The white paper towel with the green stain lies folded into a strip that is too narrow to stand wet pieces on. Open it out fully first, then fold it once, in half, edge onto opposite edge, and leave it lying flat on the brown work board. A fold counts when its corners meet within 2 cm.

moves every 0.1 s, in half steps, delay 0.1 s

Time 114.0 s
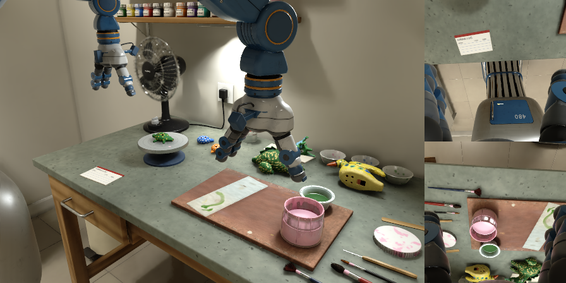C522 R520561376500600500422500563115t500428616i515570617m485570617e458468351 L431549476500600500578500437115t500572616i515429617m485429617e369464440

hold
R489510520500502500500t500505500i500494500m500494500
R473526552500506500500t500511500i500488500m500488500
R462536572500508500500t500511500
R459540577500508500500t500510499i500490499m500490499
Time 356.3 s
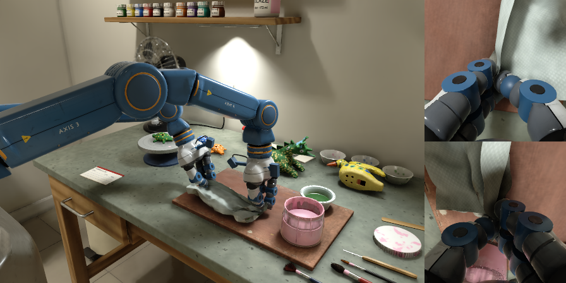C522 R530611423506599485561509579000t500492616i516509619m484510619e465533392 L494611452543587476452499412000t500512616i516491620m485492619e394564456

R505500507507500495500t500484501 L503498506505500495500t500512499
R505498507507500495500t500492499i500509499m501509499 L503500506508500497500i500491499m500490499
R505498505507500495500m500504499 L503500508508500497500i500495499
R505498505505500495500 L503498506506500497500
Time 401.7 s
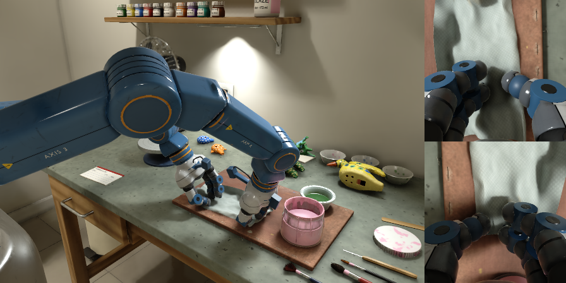C522 R523615414484592535563482576009t500484614i515516616m485514616e476527357 L496614435553584486440526424013t500518616i515483618m485483618e392564458

L481502516
Rt500497502 L480502514
L480502514
L480502514
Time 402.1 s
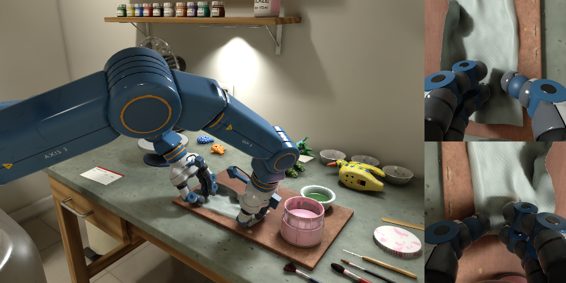C522 R523615415484592535563482576009t500484614i515516617m485514616e476527357 L492614438553584486440526424012t500518615i515483618m485483618e388564462

L479502516
L479502516t500502501
L480502514
L480502514
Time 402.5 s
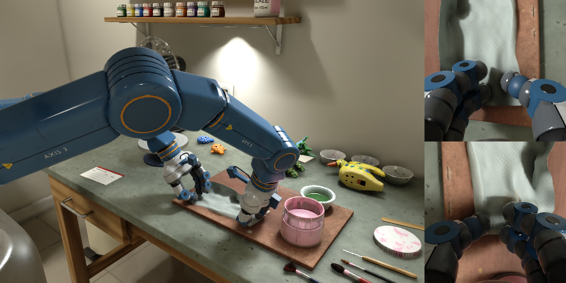C522 R523614415484592535563482576009t500484614i515516617m485515616e476527357 L488614441553584486440526424012t500518615i515483618m485483618e384564466

L486502511e486506511
Ri500501501 L495504505
Lt500502501
hold
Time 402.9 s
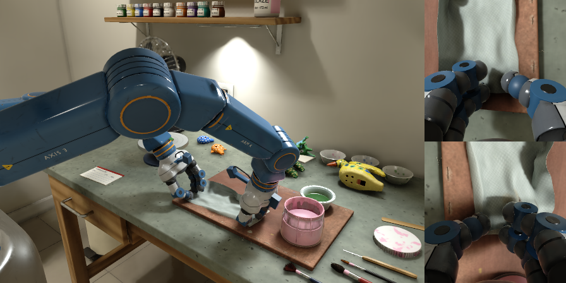C522 R523614414485592535563482576009t500484614i515517617m485515616e475527357 L485614443553583486440526424012t500518615i515483618m485483618e381564468

R500494500 L500498500
R500484500m500501501 L500486500t500503502
R498470500 L500472500
R498462500m500502501 L500464498t500501500
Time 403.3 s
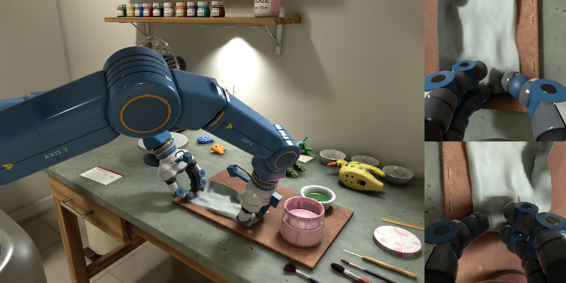C522 R523613414484592535563482576012t500482615i515517618m485515617e475526357 L485613443553584486440525424014t500519616i515483618m485483618e381563468

R500470500t500499500i500501500m500503500 L500472498t500499499
L500488500
hold
L500498500
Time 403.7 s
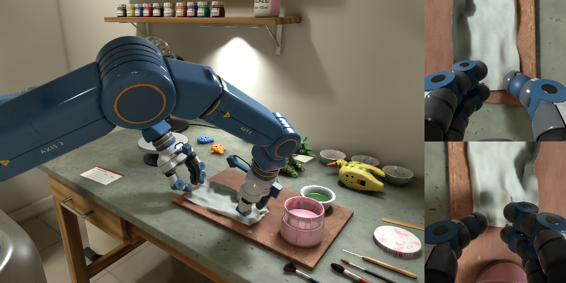C522 R523608415484592535563482576014t500481616i515518618m485517617e474523357 L485608443553584486440525424014t500519616i515483618m485483618e381560468

Lt500499500
hold
hold
R498498498
hold
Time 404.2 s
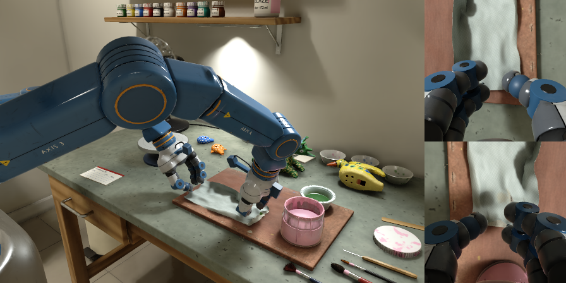C522 R523608415484592535563482576015t500480616i515518618m485518617e474523357 L485608443553584486440525424013t500519616i515483618m485483618e381560468

hold
hold
R482488491504502487500t500496500i500504500m500504500 L485488495504498499500t500503500i500497500m500497500
R465476484506506477500t500490500i500510500m500510500 L472476491508496499500t500509500i500491500m500491500e482480515
R456466482507508472500t500486500i500514500m500514500 L465468488510494498500t500514500i500486500m500486500
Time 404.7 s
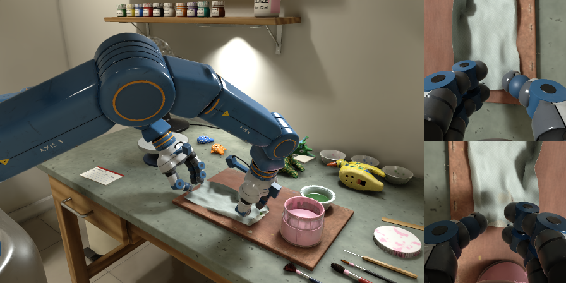C522 R522607414488592536563479575016t500480616i515519618m485519617e472519355 L484607443553584487440526424013t500519616i515483618m485483618e380559469

R458468481507506472500 L468470490510494498500t500514500i500486500m500486500
R460472483507506472500t500492500 L470472491510494498500
R458472483507506472500 L470472489510494498500
R456470482505506473500 L468470490512494498500e487474506
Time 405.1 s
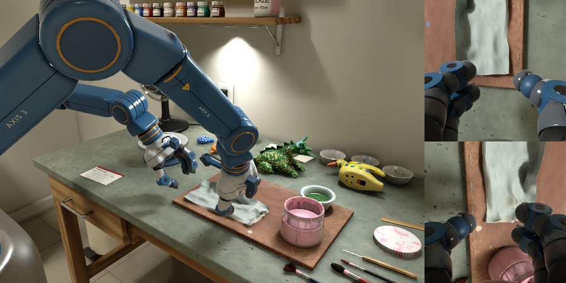C522 R513600410510591541560462570041t500467616i515531618m485531617e462503347 L477600440555584496444533424039t500532616i515470618m485470618e376552472

R458470481505506473500 L468470490512494498500
R460472483507506472500i500501500 L470472489510494498500
R463474484508506476500 L472474491508494499500
R476482490505504485500 L482482493
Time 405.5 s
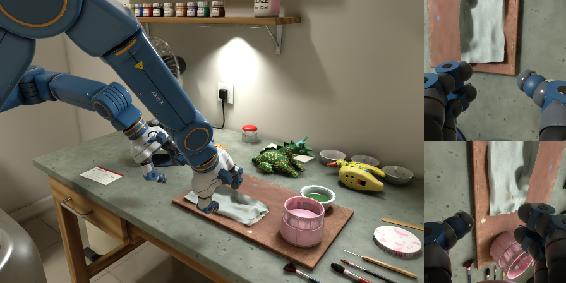C522 R503594406531584545553446565044t500465616i515533618m485532617e450491344 L470594438556583506448540425045t500535616i515467618m485467618e372546473

L493494497502500500500
hold
hold
R501508518493500505500t500503500i500497500m500498500 L494494513496500501500t500496500i500503500m500504500
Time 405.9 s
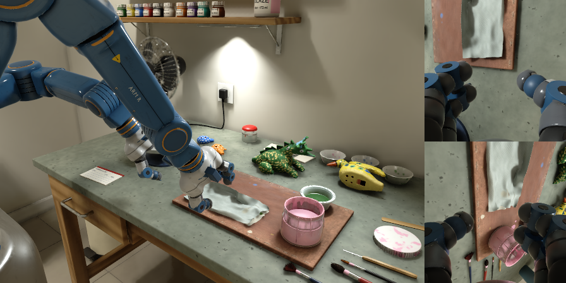C522 R500592405537581546551441563045t500465616i515533618m485532617e446488343 L468592437557582508449542425045t500535616i515467618m485467618e371544473

R503518536486500513500t500508500i500491500m500492500 L487492527492502499500t500494500i500506500m500506500
R507522548482500513500t500512500i500487500m500489500 L486492535489504498500
R508522545482500513500t500512500i500487499m500489500 L485492531489504498500t500494500i500506500m500506500
R506520542484500513500t500506500i500497499m500495500 L487492527489502498500t500494500i500506500m500506500
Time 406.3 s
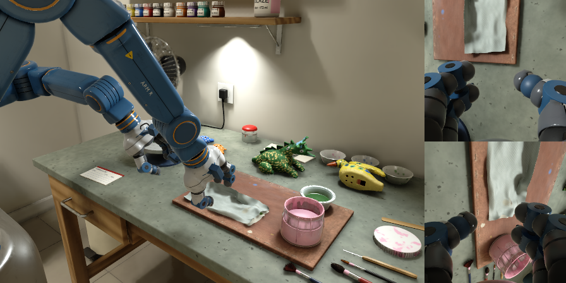C522 R501595412531587539555450567034t500471616i515527618m485528617e448490355 L466591442557582503448539424037t500530616i515471618m485471618e366545476

R506520542484500511500t500503499i500496499m500497499 L488494523489502498500t500497499i500502499m500503499e474514513
R504524544485500509500t500502500i500497500m500498500 L491496518t500495498i500505498m500505498e481514509
R504526542487500508500t500501500i500499500m500499500 L496498511t500498499i500502499m500502499
R505526538487500508500t500503499i500498499m500498499 Lt500496499i500503499m500503499
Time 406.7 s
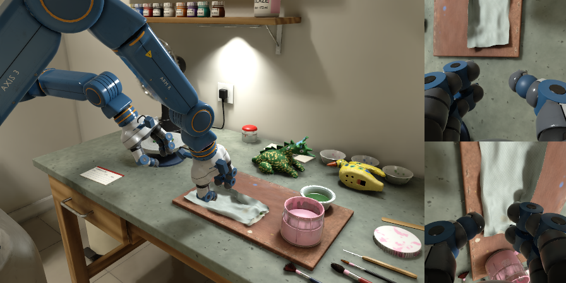C522 R502600421523593528558464573021t500478616i515521617m485522617e449495369 L463590447558581497448534422027t500525616i515475617m485476617e360547479

R503526540489500508500t500502500i500498500m500498500 Lt500495498i500504499m500504499
R502526542489502506500t500501500i500499500m500499500 Lt500494497i500505498m500505498
R503526538489500506500t500503499i500497499m500498499 Lt500502501i500499501m500499501
R502524522t500501500i500498500m500499500
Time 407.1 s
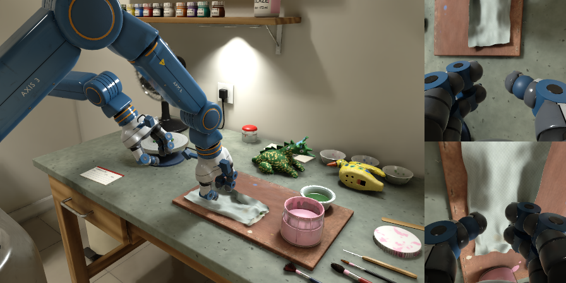C522 R503606430517597519561474575017t500480615i515519617m485520617e451502381 L463590448558581497448534422019t500521614i515479616m485479616e360547479

R501524506i500499500
R500522500t500503499i500498499m500498499
R500520498500500500500t500500501i500500501m500499501
R500516500498500502500t500500501i500499500m499500500
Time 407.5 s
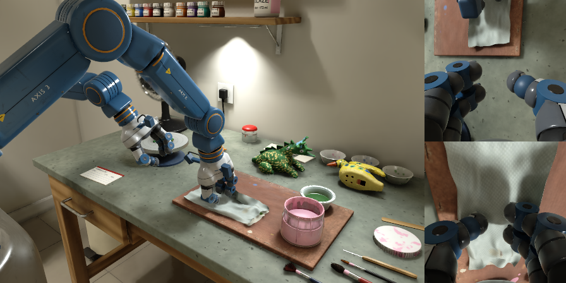C522 R504612433515597517561477576015t500481615i515518617m485520617e453507386 L463589448558581497448534422024t500524615i515477617m485478617e360547479

R500510500495500505500t500502499i500498499m500499499
R500506500491500506500t500499500i500501500m500499500
R500504502489500508500t500496500i500503500m500502500
R503502504489500508500t500494501i500504501m500502501
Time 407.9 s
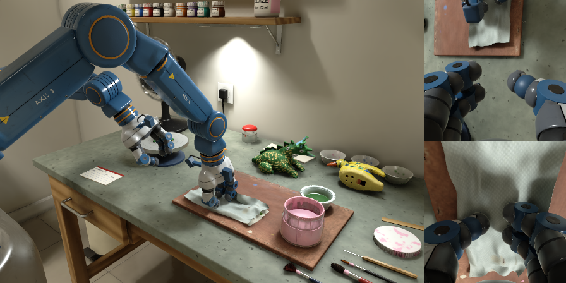C522 R504614433512598513561483577012t500483615i515517617m485518616e454509388 L463589448558581497448534422024t500524616i515477617m485477617e360547479

R503502504491500508500t500493501i500504501m500503501
R503502504t500492502i500504501m500503501
R503502504498500502500t500492501i500504500m500503500
R503502504t500490501i500505500m500504500
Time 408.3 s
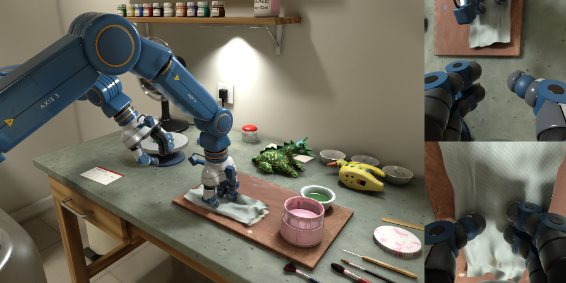C522 R504614434507600507562490578020t500478615i515520617m485521617e455513390 L463590448558581497448534422024t500524616i515477617m485477617e360547479

R503502504498500500500t500491501i500503500
R502502502t500489501i500505500m500505500
R502502502498500500500t500490501m500505500
R502502502t500489501i500505500m500506500
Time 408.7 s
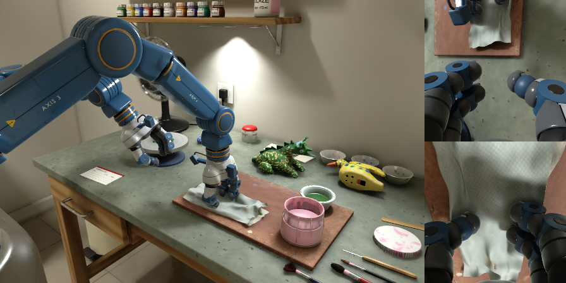C522 R505614435507600505562492578030t500472615i515524617m485524617e455514391 L463590448558581497448534422024t500524616i515477617m485477617e360547479

R502504502498502502500t500491501i500505500
R502504502t500490501i500505500m500505500
R502504502i500504500
R500504500494500503500
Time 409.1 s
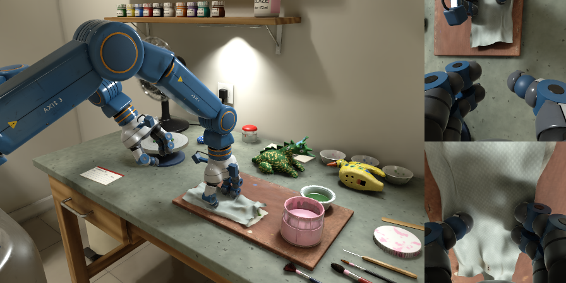C522 R506614436505600504563493578042t500465615i515529617m485529617e455516392 L463590448558581497448534422024t500524616i515477617m485477617e360547479

R500506498493500505500t500495501
R500506498495500505500t500501500i500498500m500498500
R500502498t500506499i500495499m500496499
R500492498502498498500t500509498i500493498m500493498
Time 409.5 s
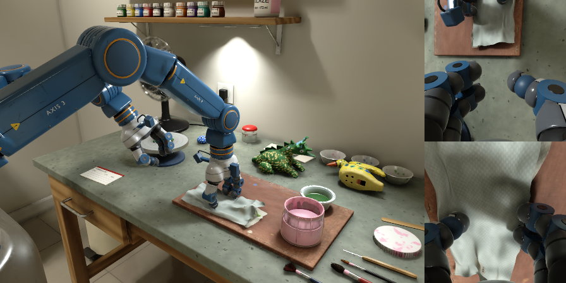C522 R506615437502600500563499578047t500462616i515532617m485531617e456518393 L463590448558581497448534422024t500524616i515477617m485477617e360547479

R500482498
R500472500505500495500t500506499i500495499
R499466496507500495500t500504500m500497500
R501464482512500490500t500504500i500496500m500497500
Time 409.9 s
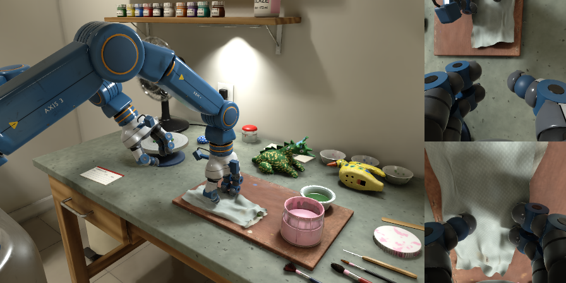C522 R506611436504600502562496578033t500469614i515525616m485526615e455515392 L463590448558581497448534422024t500524616i515477617m485477617e360547479

R502462465519502484500t500501502i500501502m500501502
R498460458521502482500i500503502m500503502
R498462458521500480500t500500501i500500501m500500501
R501464459521500480500i500501501m500500501
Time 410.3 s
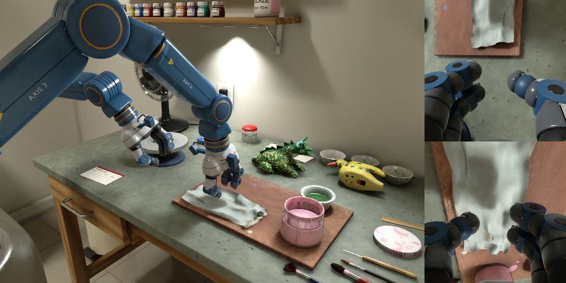C522 R506603430515598514562480576030t500472615i515524617m485525617e452503382 L463589448558581497448534422024t500524616i515477617m485477617e360547479

R501466461519500484500t500502499i500499499m500499499
R499478474512500490500t500501500i500501500m500501500
Rm500501500
Rm500501501
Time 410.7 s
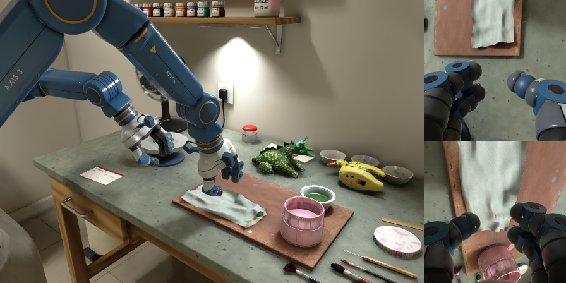C522 R506597422526593527558462572029t500473615i515525617m485525617e448494371 L463589448558581497448534422024t500524616i515477617m485477617e360547479

R500500502
R502500498t500502500i500498500m500498500 L502500498t500503500i500497500m500496500
R511506492495502505500t500501500i500499500m500499500 L517512495499502504500t500504500
R521516490491504508500t500504499i500497499m500496499 L535526492497502509500i500497500
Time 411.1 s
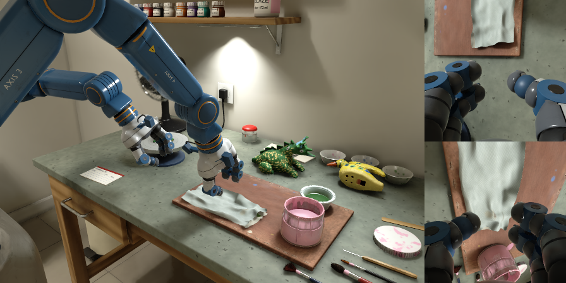C522 R506597422526593527558462572030t500473616i515525617m485526618e448494371 L463590448558581497448534422025t500525616i515477617m485477617e360547479

R526522487489504508500t500499500i500499500m500499500 L543534490498502511500
R526520485489502508500t500502499i500497499m500497499 L543532488500502510500
R524518486491502508500t500501500i500499500m500499500 L541530489500504510500
R524520487492504510500m500498500 L541530489499504508500
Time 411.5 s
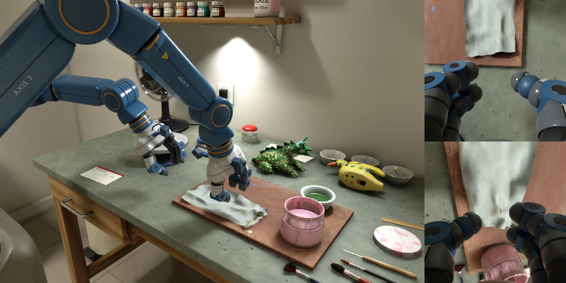C522 R512601420521596520562471573027t500474615i515523617m485524617e452499373 L472596446552585495444529422031t500528616i515474617m485474617e371550474

R524520487490504510500t500504499i500497499m500497499 L543532490499502508500e551526468
R524518487489502508500t500506498i500495498m500494498 L543532490498502511500
R526518485489504508500t500499500i500501500m500499500 L541532491498502511500
R522520486491504508500t500498501i500502501m500502501 L539530491499502508500
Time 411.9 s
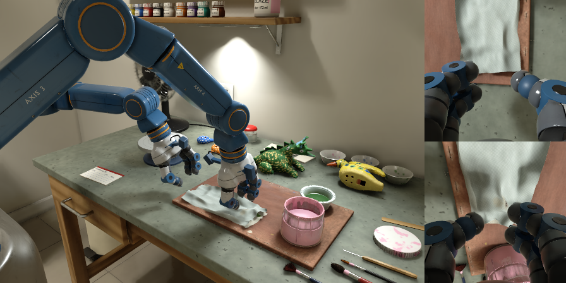C522 R517605417515598512565481574021t500478614i515521616m485521617e457505376 L481603444545589492440524423032t500528616i515474617m485474617e382554467

R513524492t500497502 L523530494
R504526497 L508528497
R500524500 L498524500502500498500
R500520500502500498500 L498520500504500497500
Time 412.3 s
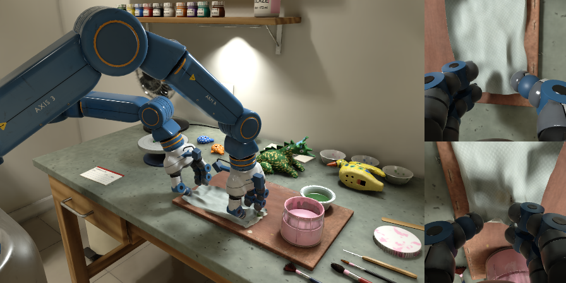C522 R520611415511599508567487573024t500476616i515522617m485522617e461511378 L487610442541591492438521424032t500528616i515474617m485474617e388558462

R500514500 L500514500502500500500
R498510498498500502500t500499500i500502500m500502500 L500510500498500502500t500501500i500498500m500499500
R500506500495500505500 L500506502494500503500
R500504502493498505500t500497500i500503500m500503500 L500506502493500505500t500504501i500497500m500497500
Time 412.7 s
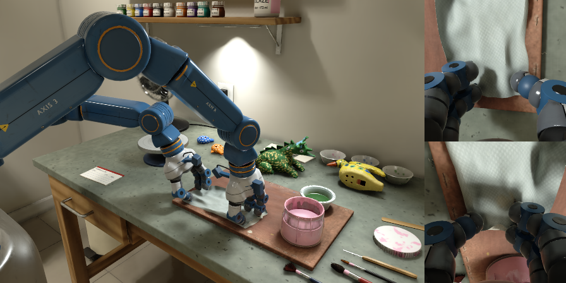C522 R520614415512599508567486573024t500476616i515523617m485523617e462513379 L487613442541591492438521424032t500528615i515474617m485473617e389559462

R503504504493498505500t500494500i500503500m500503500 L503506504493500505500t500505501i500497500m500497500
R503504506495498505500 L503506506495500505500t500506501i500497500m500497500
R503502506t500492501i500504500m500504500 L503506506497500505500t500509501i500496500m500496500
R503502504t500492501 L503504506498500502500i500497500m500497500
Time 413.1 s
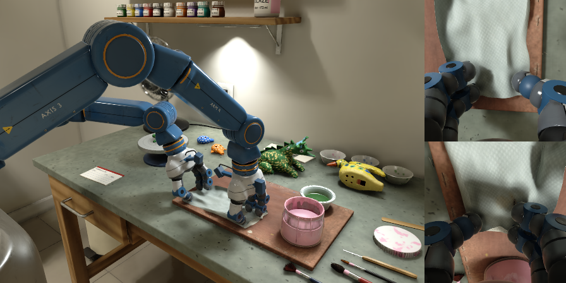C522 R521614416508600503566493574029t500474615i515526617m485526617e463516381 L487614443538591487438515423036t500530615i515471617m485471617e390560460

R503502504498500502500t500490501i500505500m500505500 L503504504498500502500t500511501i500495500m500495500
R502502502t500491501 L503506504498500502500t500510501
R502504502496500503500t500492501 L502506502496500503500t500509501
R500506500495500505500 L500508498495500505500t500508501
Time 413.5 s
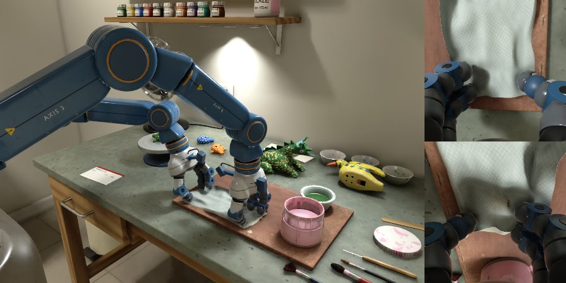C522 R522614417506600502566494575040t500467615i515530617m485530617e463518382 L488614445537592485438512423046t500536616i515466617m485467617e391560459

R502504502 L500508502
R505504505498502502500t500499500i500499500m500498500 L503506506500498502500
R507504507498504500500t500504499i500496499m500496499 L505506507t500503500i500501500m500501500
R509504506t500509498i500494498m500494498 L506506509502498500500t500497499i500503499m500503499
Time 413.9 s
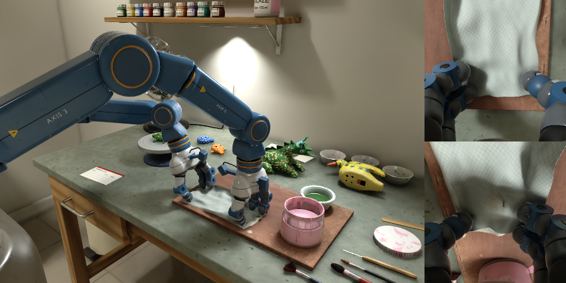C522 R522615418504600499567498574045t500464616i515531617m485531617e464520384 L489614445535592483438509422052t500540616i515465617m485465617e393561457

R510502508502504500500t500510498m500494498 L506506511502496500500t500492499i500505499m500505499
R510502508502504500500 L506506513t500488498i500506498m500506498
R510502508t500503500i500498500m500498500 L508506511502498500500i500505499m500505499
R510500508500502498500i500499501 L506504511502496500500
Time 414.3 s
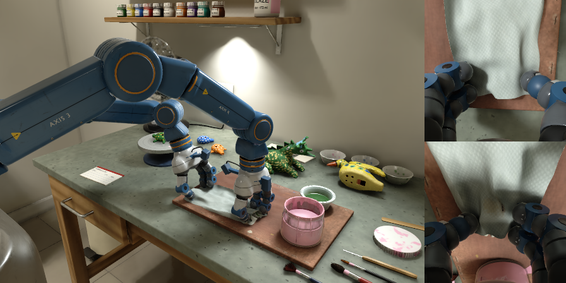C522 R524615420503600499569498573032t500471614i515526615m485525616e465523385 L490614447534592484440508421045t500537615i515469616m485469616e394561456

Rt500499501i500500501m500501501 L503504508t500498500
R502500502502502500500t500499501i500501501 L503502504502500498500t500500501i500500501m500500501
R502492500t500499501 L500492502t500504502i500498502m500497502
R500480500t500499501 L500482502m500498501
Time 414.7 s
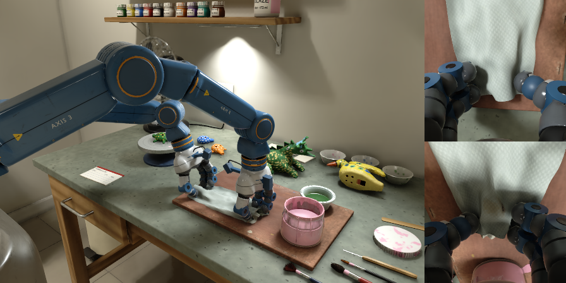C522 R525615421504600499570498572031t500471615i515525616m485525616e465524386 L491614449535592484441509420037t500531614i515471616m485472616e394561455

R500468500 L500468500t500502501i500499501e500488502
R500462498500500498500 L500462498t500502500i500496500m500496500e500486500
R500474498t500498500i500505501m500505501 L500474498t500502500i500496500m500495500e500490500
Rt500497500m500506501 L500490500i500496500e500496500
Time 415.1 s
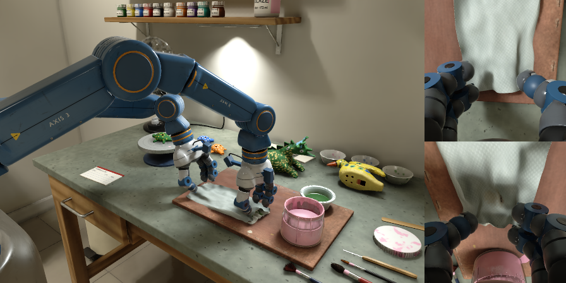C522 R525609421504600499570498571033t500470616i515526617m485525616e464521384 L491609449535592485441509420042t500534616i515469618m485470617e394558456

hold
hold
R479486487511498492500t500498500i500503500m500503500 L482486491505498495500
R461474475521496484500t500498500i500503500m500503500 L464474482512498490500
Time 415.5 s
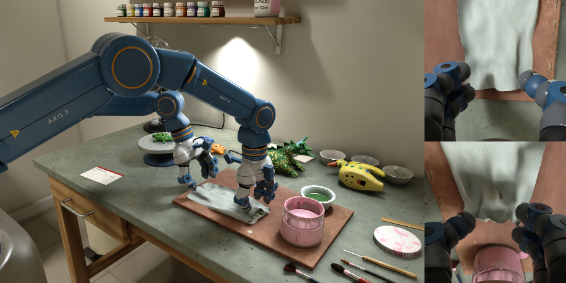C522 R525608421504600499570497571040t500468616i515530617m485530617e463520384 L491608449535592485441510420048t500536616i515466618m485466617e394558456

R450464469525494479500 L453468478514500487500
R452466470525494479500 L455470478512500488500
R454470472525494481500 L460472479512498488500e457478534
R454472470525494481500 L460472479512498488500
